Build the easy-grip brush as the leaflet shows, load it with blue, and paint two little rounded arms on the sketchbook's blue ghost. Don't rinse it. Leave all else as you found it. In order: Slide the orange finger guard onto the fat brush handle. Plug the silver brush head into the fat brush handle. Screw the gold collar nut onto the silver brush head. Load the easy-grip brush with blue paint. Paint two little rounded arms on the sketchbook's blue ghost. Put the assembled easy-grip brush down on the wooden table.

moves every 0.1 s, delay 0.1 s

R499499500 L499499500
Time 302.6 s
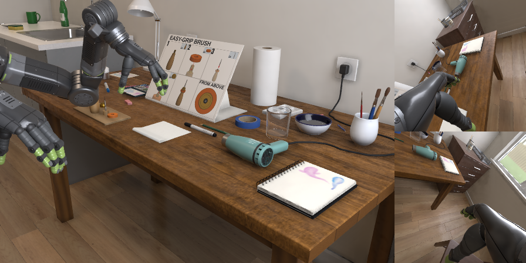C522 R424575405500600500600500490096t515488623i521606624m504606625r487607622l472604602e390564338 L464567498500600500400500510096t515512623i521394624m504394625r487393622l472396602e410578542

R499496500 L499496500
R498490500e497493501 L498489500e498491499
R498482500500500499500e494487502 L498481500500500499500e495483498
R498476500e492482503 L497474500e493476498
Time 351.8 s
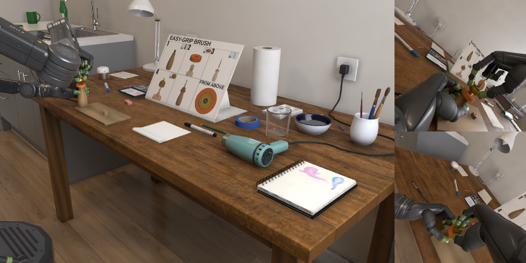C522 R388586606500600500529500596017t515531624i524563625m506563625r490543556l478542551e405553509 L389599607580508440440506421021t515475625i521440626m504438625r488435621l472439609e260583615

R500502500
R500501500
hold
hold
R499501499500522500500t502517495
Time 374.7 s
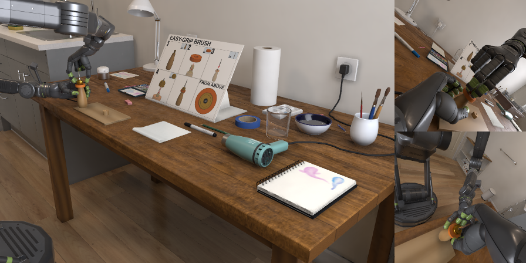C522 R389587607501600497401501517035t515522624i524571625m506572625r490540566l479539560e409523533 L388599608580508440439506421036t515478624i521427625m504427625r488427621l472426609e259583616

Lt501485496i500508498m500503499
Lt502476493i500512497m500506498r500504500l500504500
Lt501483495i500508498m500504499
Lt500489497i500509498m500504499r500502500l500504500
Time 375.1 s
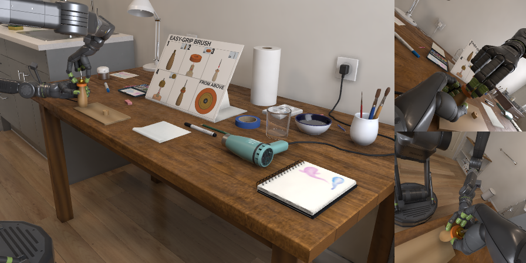C522 R389587607501600498401501517035t515522624i524571625m506572625r490540566l479539560e409523533 L388599608580508440440506421023t516469622i521432625m504430624r488430621l472430609e259583616

Lt501482494i499513497m501506499r500503499
Lt501480493r500504499
L499499500t501478492i499514496m500507498l500502500
Li500514496m500507498
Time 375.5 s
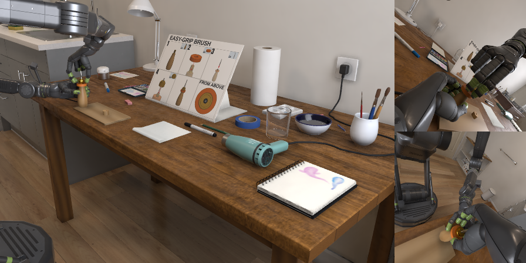C522 R389587607501600498401501517035t515522624i524571625m506572625r490540566l479539560e409523533 L388599608580508440440506421023t516470623i521433625m504431625r488431621l472432609e259583616

Lt501478492m500508498l500502500
L499499499i500515496
hold
hold
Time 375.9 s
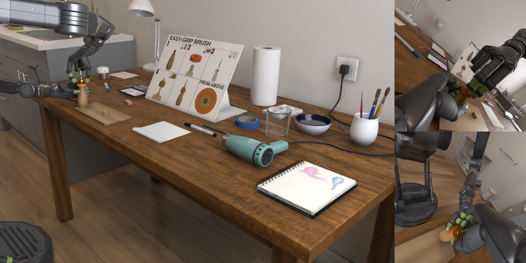C522 R389587607501600498401501517035t515522624i524571625m506572625r490540566l479539560e409523533 L387599608580508440439506421022t516470623i521433625m504432625r487431621l472434609e259583616

hold
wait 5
L499498499502500500500
L499498498504500499500
L499498497504500499500
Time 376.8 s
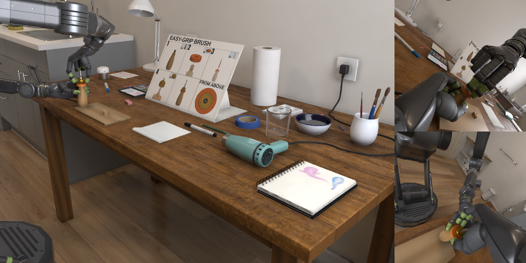C522 R389587607501600498401501517035t515522624i524571625m506572625r490540566l479539560e409523533 L387599608580509440439506421022t516470623i521434625m504432625r487431621l472435609e259583616

L499498496504500499500
L499498497503500499500
L499499498502500499500
hold
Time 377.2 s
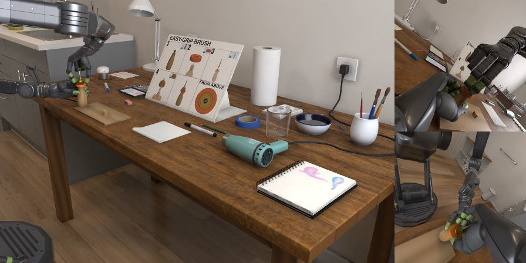C522 R389587607501600498401501517035t515522624i524571625m506572625r490540566l479539560e409523533 L387599607580511441440512421022t516470623i521434625m504432625r487431621l472435609e259583615

L500499499501500500500
hold
hold
R499498499502502501500t500503500i500498500m500497500
R499497500503503502500t500508500i500493500m500491500
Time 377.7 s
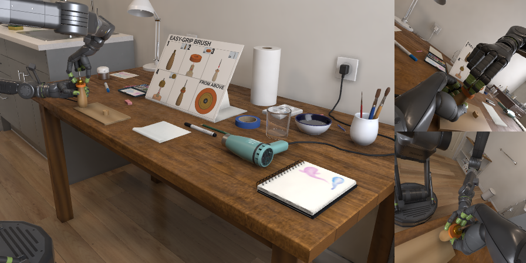C522 R389587607501600498401501517034t515522624i524571625m506572625r490540566l479539560e410523532 L387599607580512441440513421022t516470623i521434625m504432625r487431621l472435609e259583614

R499498499502503501500t500502500i500500501m500499500
R499499499501507500500t501507499i500497500m500497499r500500499l500500499
R500499499500525500500t500503500i500496500m500495500r500501500l501500500e510495478
R500499500500543500500t500503500i500494500m500495500
